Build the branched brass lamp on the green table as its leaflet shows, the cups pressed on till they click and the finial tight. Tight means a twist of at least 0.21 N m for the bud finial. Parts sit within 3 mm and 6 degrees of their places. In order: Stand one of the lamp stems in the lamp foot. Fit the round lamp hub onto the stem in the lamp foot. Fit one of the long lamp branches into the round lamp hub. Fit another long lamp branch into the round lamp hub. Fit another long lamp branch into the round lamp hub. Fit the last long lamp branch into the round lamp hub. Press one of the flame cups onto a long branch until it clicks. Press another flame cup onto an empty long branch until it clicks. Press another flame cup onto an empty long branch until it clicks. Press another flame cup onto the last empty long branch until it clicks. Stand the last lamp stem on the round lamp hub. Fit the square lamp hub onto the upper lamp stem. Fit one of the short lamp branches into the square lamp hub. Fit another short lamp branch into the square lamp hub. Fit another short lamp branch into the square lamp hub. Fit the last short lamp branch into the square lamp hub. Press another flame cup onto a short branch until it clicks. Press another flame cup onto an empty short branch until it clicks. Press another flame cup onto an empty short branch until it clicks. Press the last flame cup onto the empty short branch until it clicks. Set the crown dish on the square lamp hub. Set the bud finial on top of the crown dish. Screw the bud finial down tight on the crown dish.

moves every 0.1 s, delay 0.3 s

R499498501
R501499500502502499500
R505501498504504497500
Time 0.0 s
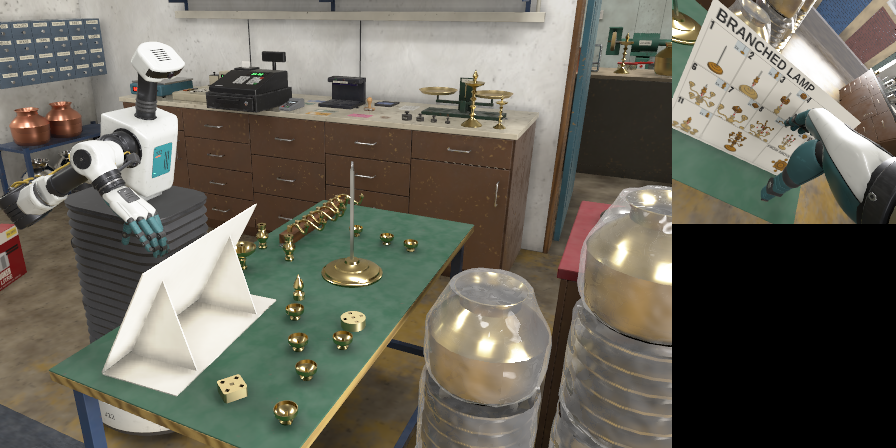C521 R390629548500600500590500456096t515488623i521606624m504606625r487607622l472604602e304618589

R508504497506506495500
R509504496507507494500
R509504496507507495500
R509505497507507495500
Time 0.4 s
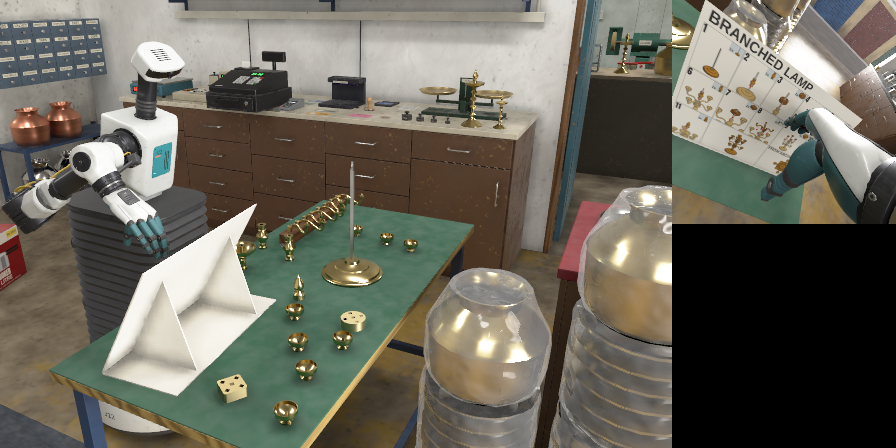C521 R392630547504600506587499451096t515488623i521606624m504606625r487607622l472604602e307622589

R509505498507506495500
R508504499506506496500
R506502500504504497500
hold
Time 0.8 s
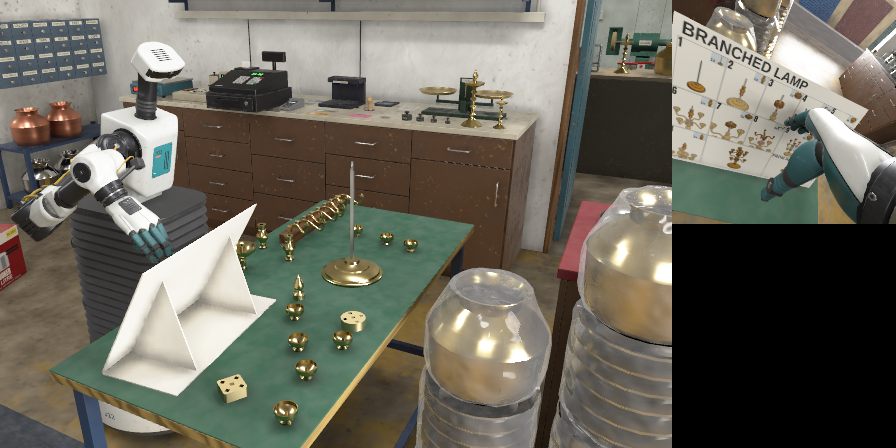C521 R396633545512598514582498443096t515488623i521606624m504606625r487607622l472604602e310626589

R500498501
R500497501500500500500
R500498502
hold
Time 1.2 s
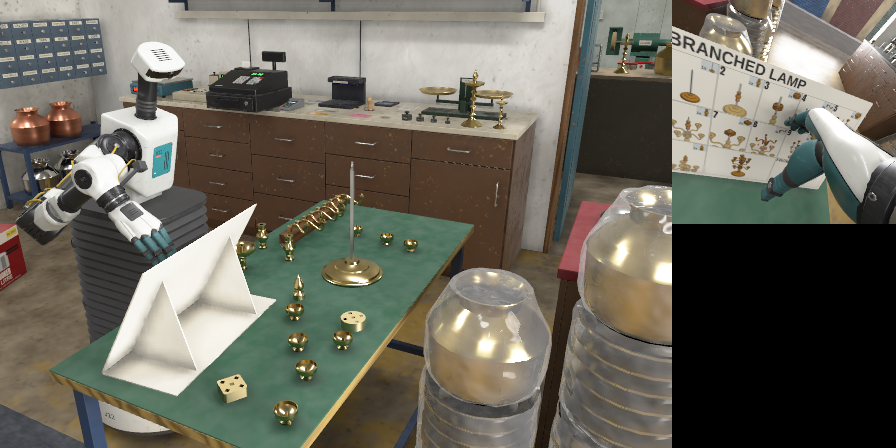C521 R398634545516597519580499440096t515488623i521606624m504606625r487607622l472604602e313629589

hold
Ri501500500r500489501l500498501
Ri502500500m501500500r500458494l502476507
Rm502500500r502436467l506446496
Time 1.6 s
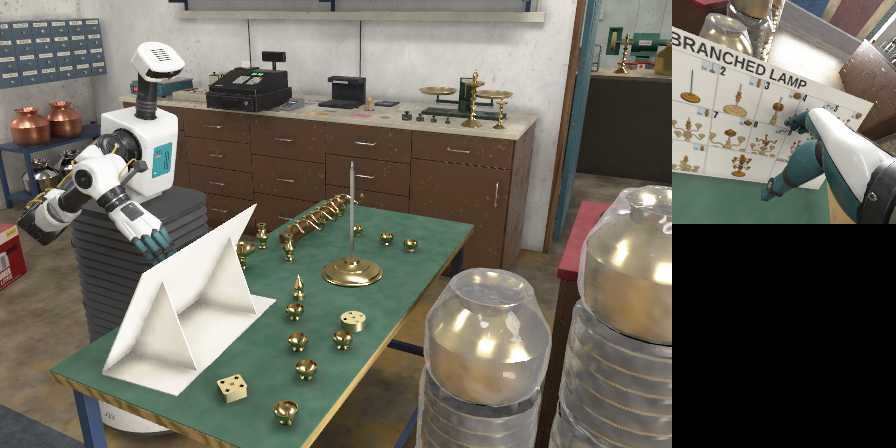C521 R398634545516597519580499440096t515488623i521606624m504606625r487607622l472604602e313629589

Ri502500500r503448447l507438468
Rr502477454l504461454
R499498501r501497475l502488462
Rr500500493
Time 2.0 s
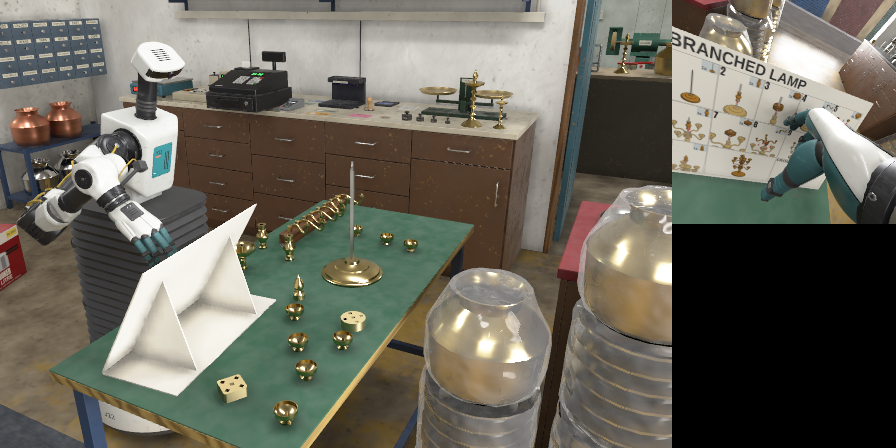C521 R398634545516597519580499440096t515488623i523605624m505606625r488551604l476564606e313629589

Rt500501500i500499500m500499500r500499497l501500495
R501497509t500512501i500485501m500488500l500500498
R505495521
R508492535t500514501i500487500m500488500l500500499
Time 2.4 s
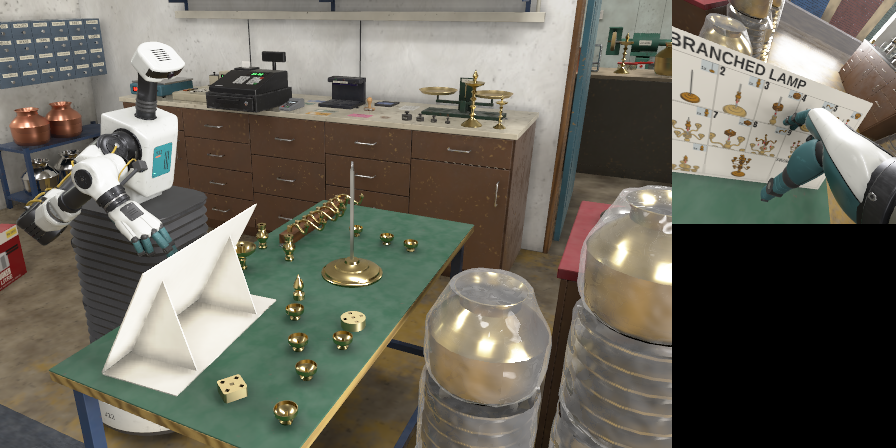C521 R398634545516597519580499440096t515488623i524605624m506606625r490540567l479539561e313629589

R512490547t500506500i500496500
R514491554t500506500i500497500m500495500
R517493556m501495500
R519495555502499499500t500505500i500497500m500498500r500500499
